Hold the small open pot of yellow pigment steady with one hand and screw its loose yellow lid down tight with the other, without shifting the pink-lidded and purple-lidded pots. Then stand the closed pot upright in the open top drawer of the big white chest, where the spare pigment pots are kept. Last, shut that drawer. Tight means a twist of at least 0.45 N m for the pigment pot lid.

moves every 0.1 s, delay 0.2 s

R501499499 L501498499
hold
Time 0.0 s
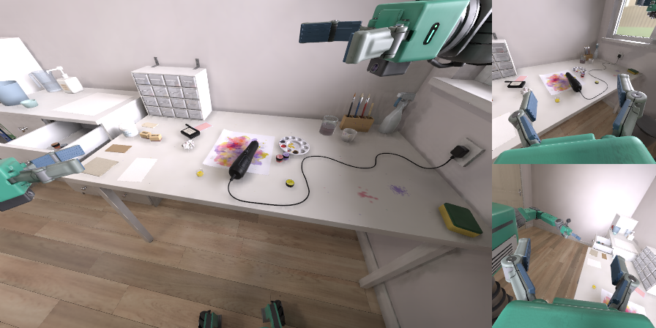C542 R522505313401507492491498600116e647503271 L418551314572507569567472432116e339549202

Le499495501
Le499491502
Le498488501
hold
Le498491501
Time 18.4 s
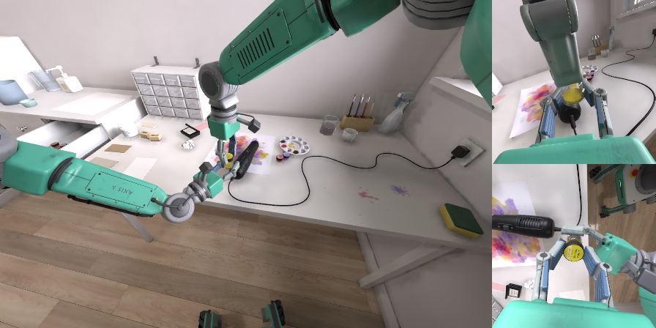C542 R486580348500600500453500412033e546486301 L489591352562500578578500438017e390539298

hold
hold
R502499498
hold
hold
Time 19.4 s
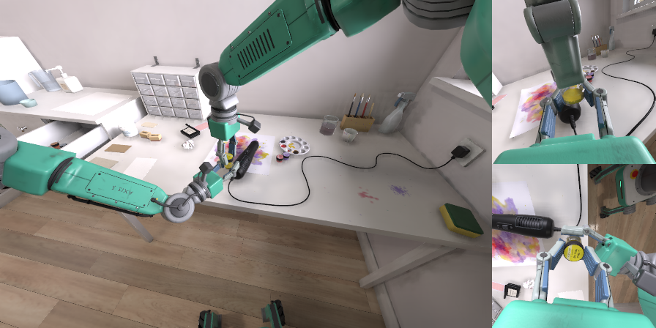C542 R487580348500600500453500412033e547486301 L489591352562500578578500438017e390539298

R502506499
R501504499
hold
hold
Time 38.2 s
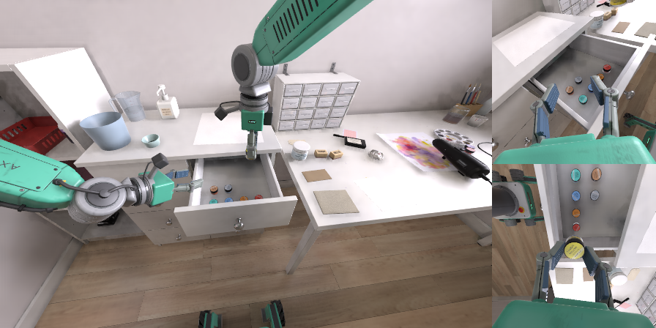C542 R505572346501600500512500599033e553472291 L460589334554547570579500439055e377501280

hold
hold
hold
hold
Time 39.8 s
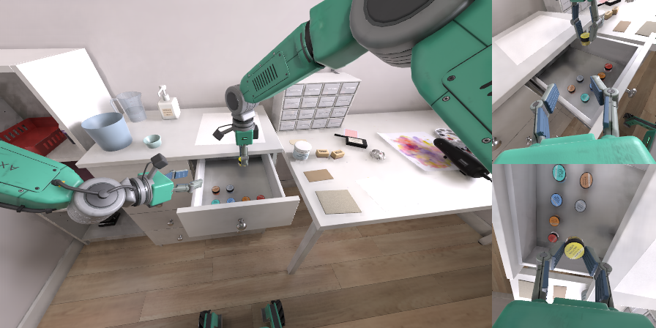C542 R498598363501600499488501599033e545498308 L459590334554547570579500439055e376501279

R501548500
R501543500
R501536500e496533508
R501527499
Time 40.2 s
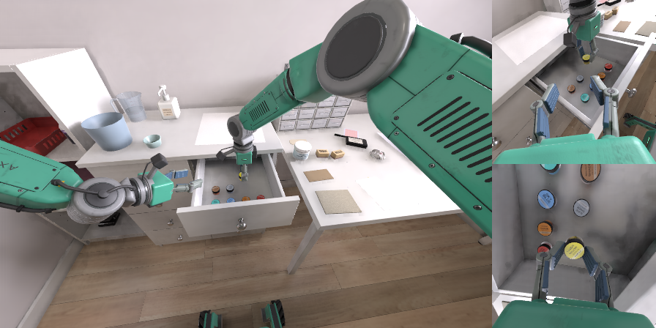C542 R498619364501600499488501599033e541511313 L459589334554547570579500439055e376501279

R501519499
R501508499
R501502499
hold
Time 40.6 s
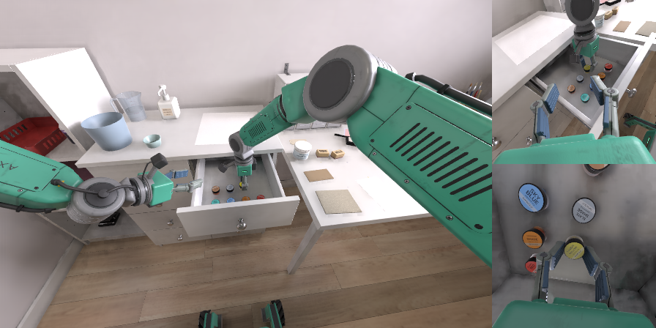C542 R498631364501600500488500599033e540521315 L459589333554547570579500439055e376501279

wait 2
R501500499
R501502499
R501504499
R501504499
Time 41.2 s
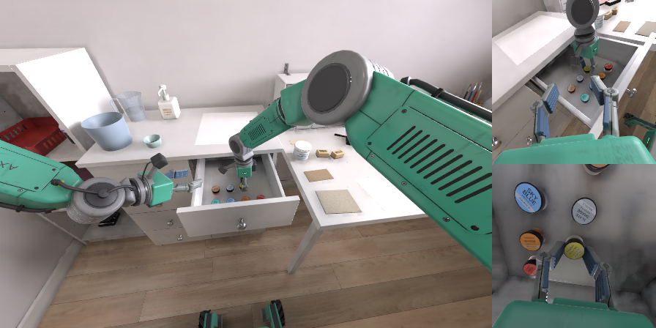C542 R498633364500600500488500599033e540522315 L459589334554547570579500439055e376501279

R501504499
R501504499
R501505499
R501499499
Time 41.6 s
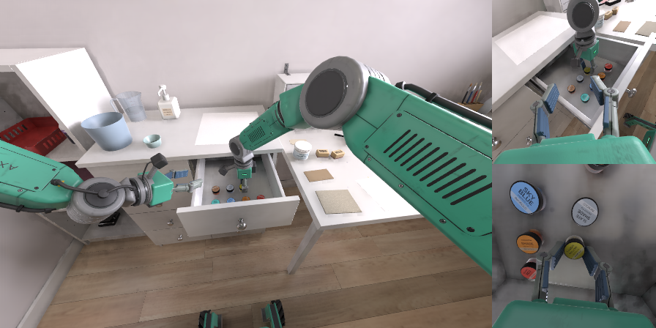C542 R498635364501600500488500599033e539524315 L459589334554547570579500439055e376501279

hold
R501499499
hold
hold
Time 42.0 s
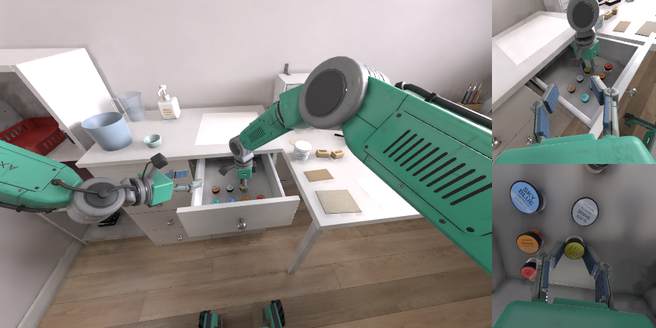C542 R498635364501600500488500599033e539524315 L459589334554547570579500439055e376501279

hold
R501499499500500501515
hold
hold
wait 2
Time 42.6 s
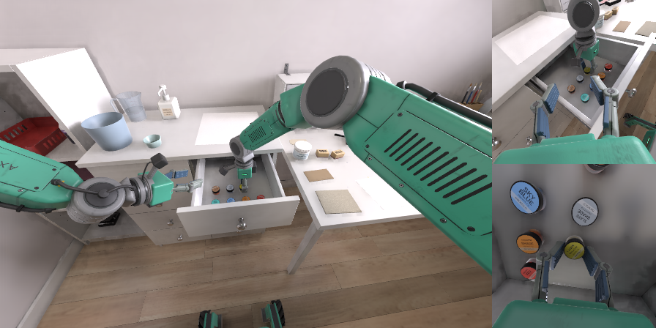C542 R498635364500600500488500599040e540523315 L459589334554547570579500439055e376501279

hold
R501492499
R501479499
R501464499
R501451499
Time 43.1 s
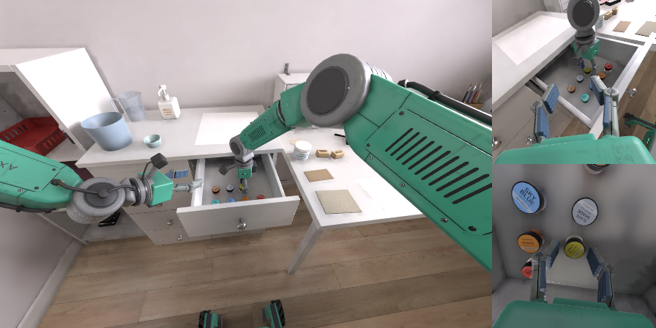C542 R498633364500600500488500599048e540523315 L459589334554547570579500439055e376501279

R501445499
R501442499e510467492
R501442497e511468490
R502443495500502502500e514467489
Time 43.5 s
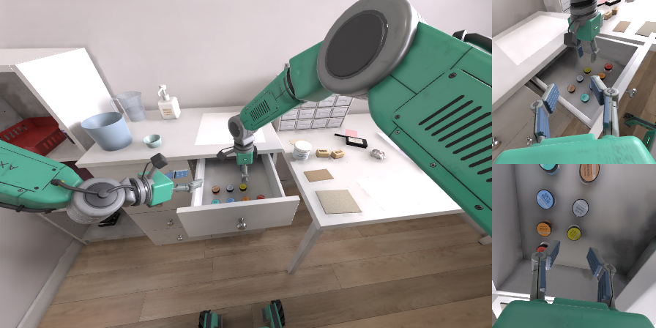C542 R498614364500600501488499599048e542509312 L459589334554547570579500439055e376501279

R503450487500504506500
R506460477502507511500
R508474468502510514500
R508486464502511515500
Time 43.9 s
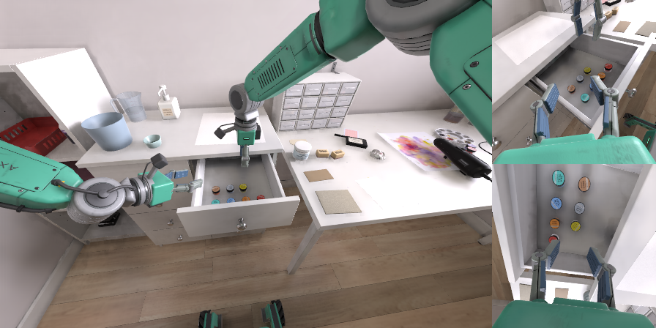C542 R499592360494600502492498600048e548493306 L459589334554547570579500439055e376501279

R508494464502511516500
R508499464502511516500
R508500465502511516500
R508500464502512516500
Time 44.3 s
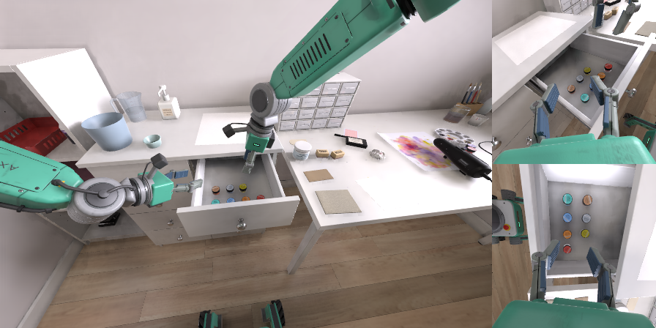C542 R502587346473596508508494599048e560478299 L459589334554547570579500439055e376501279

R508500464503511516500
R508500464503511515500
R508502465502511515500
R508504465502511516500e520507506
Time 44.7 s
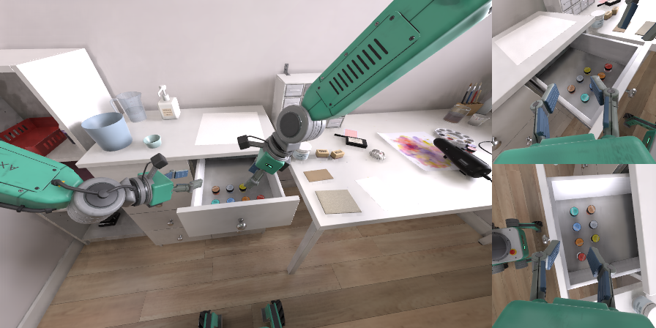C542 R504588332454587518526494596048e571473294 L459589334554547570579500439055e376501279

R508512464503511516500e514516515
R508524465503510514500e506531528
R507537470502508511500e499547540
R505546480e490556541
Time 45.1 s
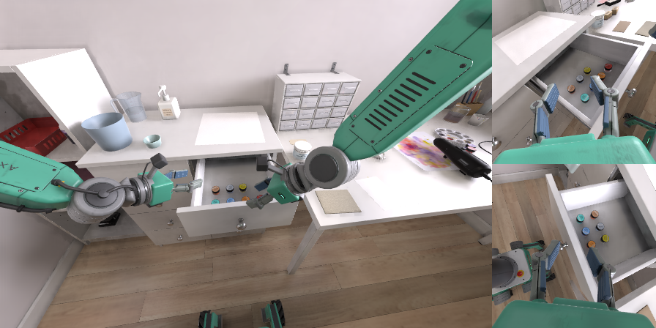C542 R507592317440575530542497591048e578474296 L459589334554547570579500439055e376501280

R502549488501501503500e487557537
R501545493e489552529
R501536497500500500500e491541519
R500525502
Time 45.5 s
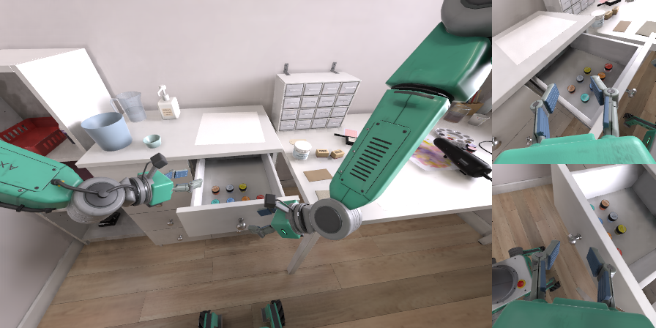C542 R509611309436569534547500588048e575495312 L459589334554547570579500439055e376501279

R500515504
hold
R501500500
hold
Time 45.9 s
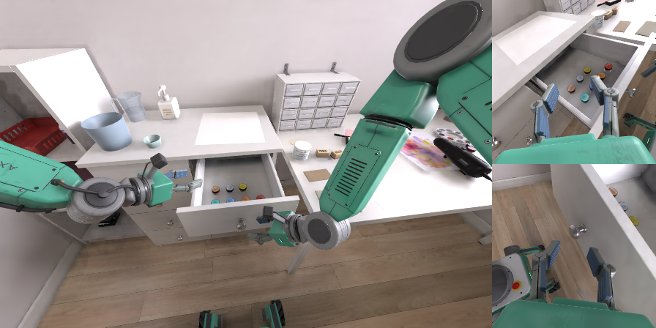C542 R509621310436569534547500588048e573508317 L459589334554547570579500439055e376501279

hold
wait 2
R500499500
hold
hold
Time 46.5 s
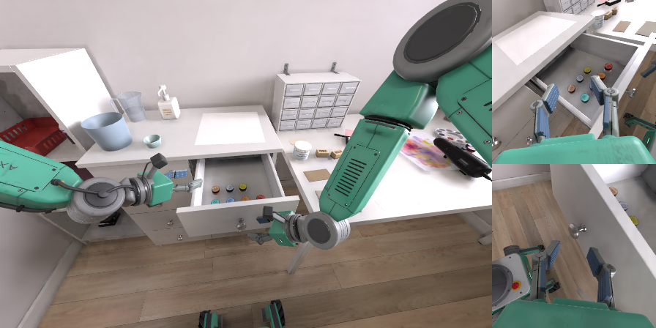C542 R509621310436569534547500588048e573508318 L459589334554547570579500439055e376501279

hold
R500498510500500500466
R498498523
R496498535
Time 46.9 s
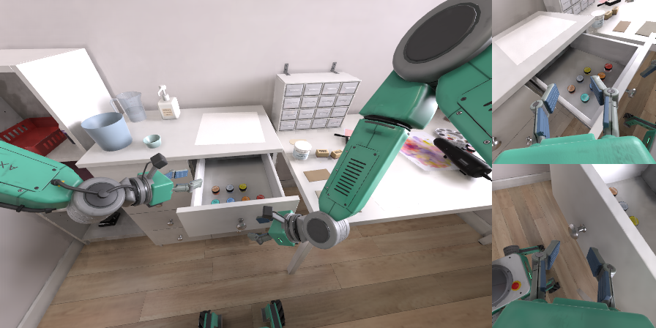C542 R508621311436569534547500588048e573508318 L459589334554547570579500439055e376501279

R495498542e510498499
R494498547e510501500
R493497550e510504501
R494498548e511508502
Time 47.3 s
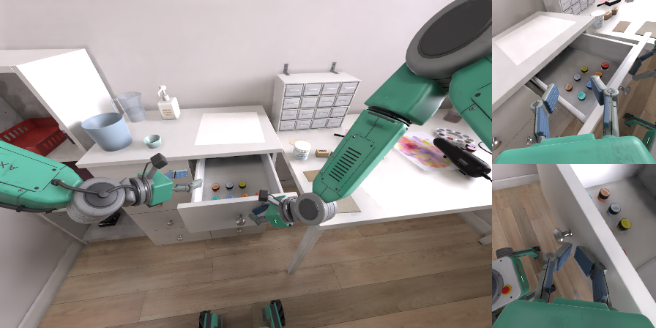C542 R507621325437570533547500588011e576507317 L459589334554547570579500439055e375501280

R494497547e510510502
R495497547e510514503
R495497547
R495497547
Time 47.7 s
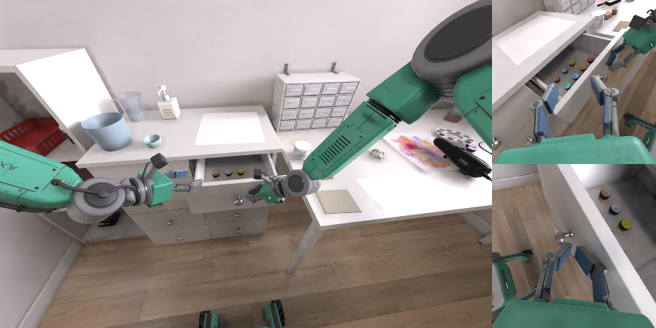C542 R504621344437570533547500588011e580509318 L459589334554547570579500439055e376501279

R495497546
R496497542
R496497536
R497498528
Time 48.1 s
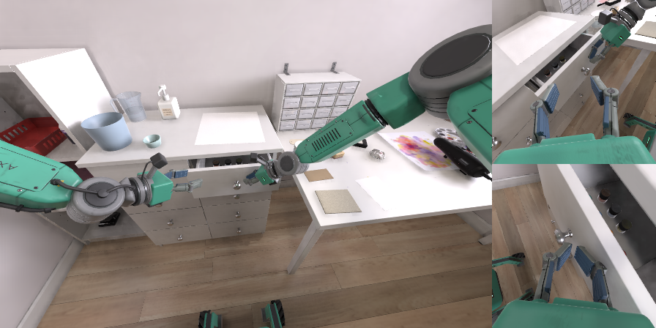C542 R502621363437570533547500588011e585517319 L459589334554547570579500439055e376501279

R498498522
R499498516
R499498512
R500498507
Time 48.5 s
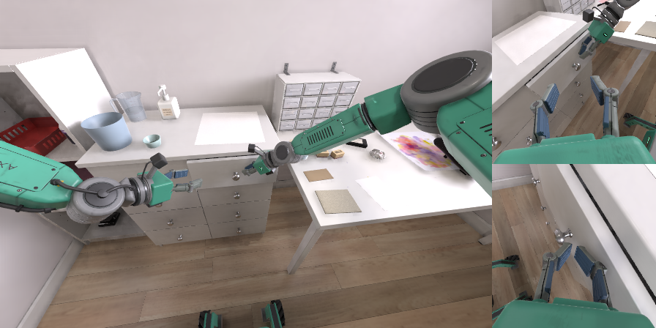C542 R501621374437570533547500588011e587524321 L459589334554547570579500439055e376501279

hold
hold
hold
hold
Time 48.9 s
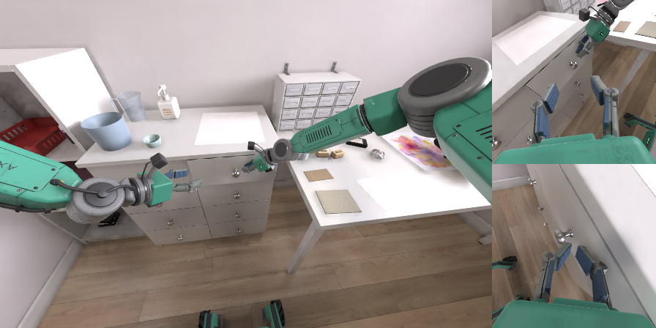C542 R500620377436569534547500588013e587527321 L459589334554547570579500439055e376501279

hold
R500498498
R499498498
hold
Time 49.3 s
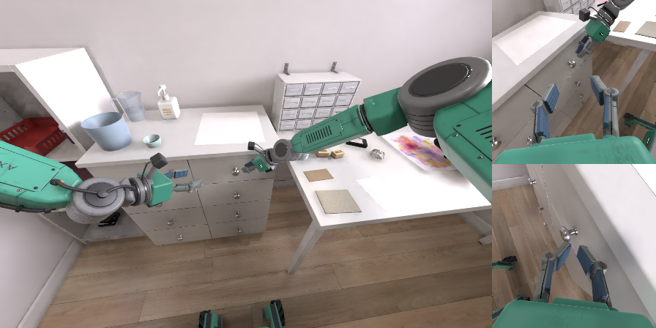C542 R501621377437569534547500588014e587527321 L459589334554547570579500439055e376501279

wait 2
R500498500
R500498502
R500499504
R500499505
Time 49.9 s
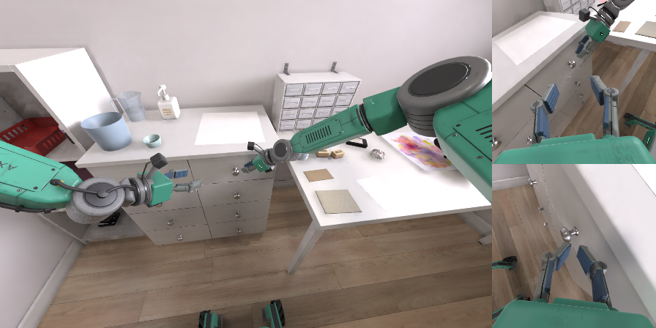C542 R500620377437569534547500588014e586526321 L459589334554547570579500439055e376501279

R500499505
R500498505
R500498505
R500498506
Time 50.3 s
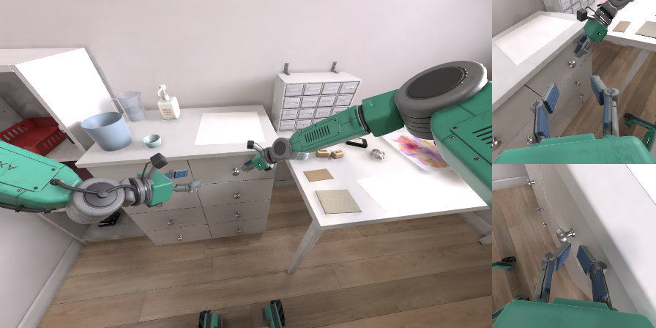C542 R500621379437569534547500588014e586528321 L459589334554547570579500439055e376501279

R499497507
R499497508
R500498499
hold
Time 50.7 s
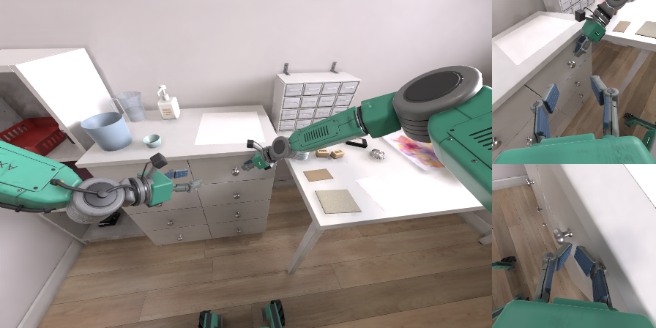C542 R500621381437570533547500588011e586530321 L459589334554547570579500439055e376501279

R500498499
hold
hold
hold
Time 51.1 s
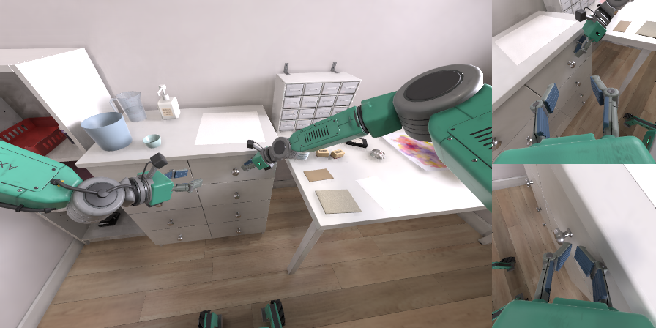C542 R500621380437570534547500588012e586529321 L459589334554547570579500439055e376501279

R503494490500500500540
R507490480500500500540
R512487469500500500540
R515485463500500500540
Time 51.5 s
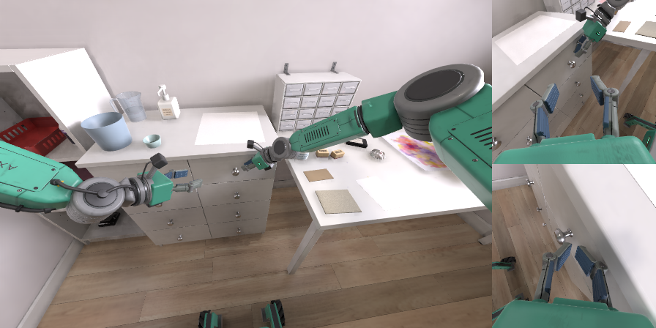C542 R500620379437570534547500588013e587528321 L459589333554547570579500439055e376501279

R515485460500500500518
R514485460
R513487464
R511488469e504481492
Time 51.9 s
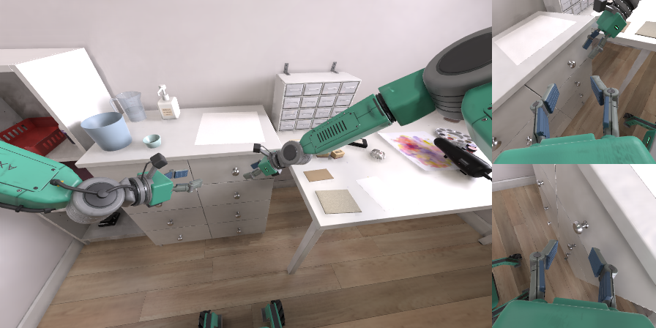C542 R505616367437569534547500588054e590515318 L459589333554547570579500439055e376501279

R508491476e502486494
R506494483500500500500e503491496
R503496491e502498499
Re501501500
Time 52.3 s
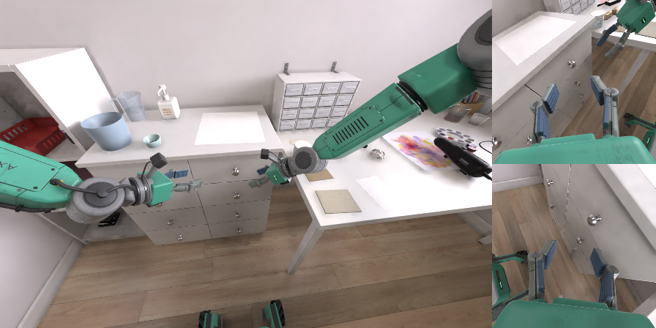C542 R510610353437569534547500588060e592505314 L459589334554547570579500439055e376501279

hold
hold
hold
R501499499
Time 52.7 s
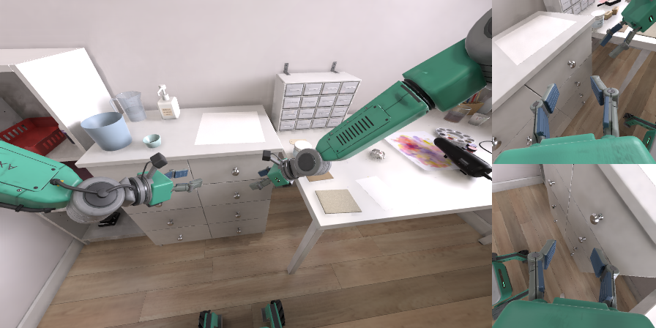C542 R511610351437569534547500588060e592504313 L459589334554547570579500439055e376501279

hold
R502499500
hold
hold
hold
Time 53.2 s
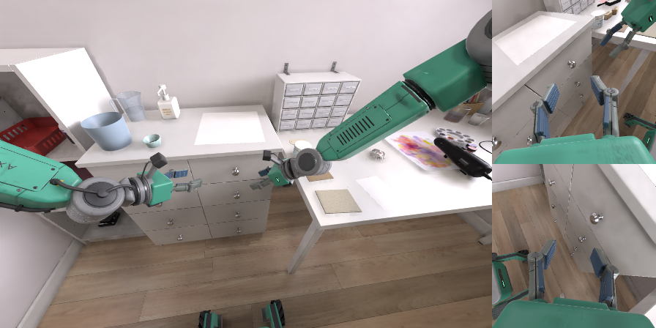C542 R511610351437569534548500588060e593504313 L459589334554547570579500439055e376500279

hold
hold
hold
hold
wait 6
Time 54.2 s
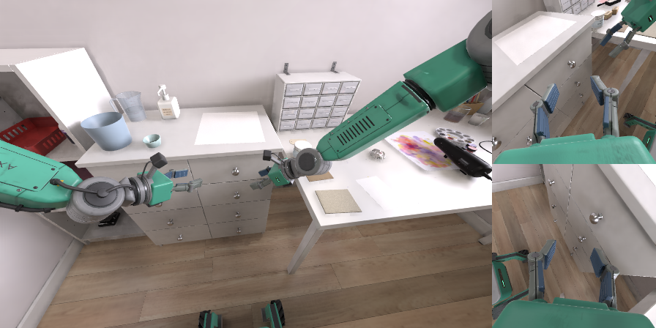C542 R511610351437569534547500588060e593504313 L459589334554547570579500439055e376500279

hold
hold
hold
hold
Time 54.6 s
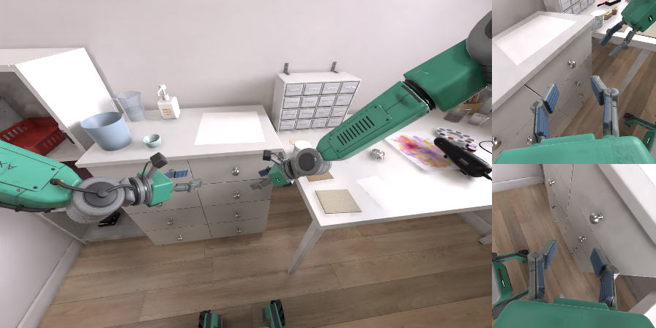C542 R511610351437569534547500588060e593504313 L459589334554547570579500439055e376500279

done
